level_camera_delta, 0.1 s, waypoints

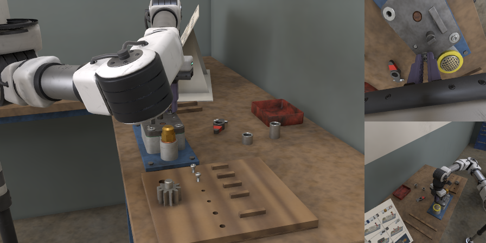R -39 302 887, 0 100 0, -98 0 18, 10. Base. Camera 383, -1 36 93, 100 3 0

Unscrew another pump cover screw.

R500501500500501500505 B500500500
